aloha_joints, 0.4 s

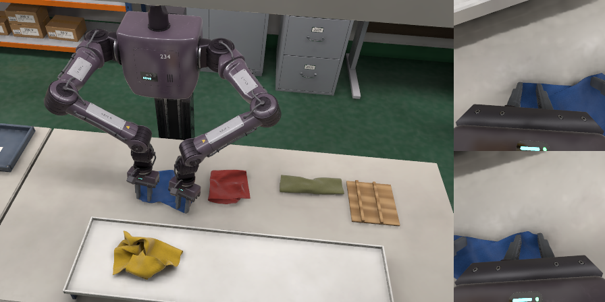R joints 90 11 -121 101 -61 -18 8, 420 -29 815, 21 -3 -98, -16 -99 0, 34. L joints 82 39 -111 104 -56 -20 -52, 455 128 816, 19 -9 -98, -40 -92 0, 28. Torso joints 751. Base. Camera 1403 340 2130, -69 -4 -72, -9 100 3
[1.426, 0.686, -1.932, 1.824, -0.978, -0.353, -0.916, 0.26, 1.568, 0.192, -2.110, 1.757, -1.067, -0.312, 0.135, 0.31, 0.751, 0.000, 0.000, 0.000]

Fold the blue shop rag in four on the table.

[1.420, 0.676, -1.937, 1.812, -0.978, -0.358, -0.916, 0.22, 1.562, 0.188, -2.114, 1.749, -1.065, -0.314, 0.132, 0.27, 0.750, 0.000, 0.000, 0.000]
